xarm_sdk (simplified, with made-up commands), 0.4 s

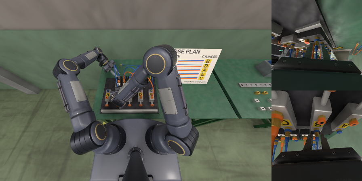R 402 137 89, 68 19 -70, -27 96 0, 24. L 560 164 93, -34 -61 -71, 87 -50 0, 24. Base. Head 0 60. Camera 41 2 715, 50 0 -87, 0 -100 0
right.set_servo_cartesian([402.5, 137.3, 89.4, 179.9, 45.2, -164.6])
right.set_gripper_position(185)
left.set_servo_cartesian([560.2, 163.5, 93.1, 179.7, 44.4, 60.1])
left.set_gripper_position(187)
base.move(0.0, 0.0, 0.0)
head.move(-0.1, 60.0)

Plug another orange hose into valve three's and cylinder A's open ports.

right.set_servo_cartesian([386.3, 133.0, 114.0, 180.0, 38.4, -164.7])
left.set_servo_cartesian([566.3, 182.7, 146.8, 179.8, 31.5, 60.1])
base.move(-0.2, -0.2, 0.0)
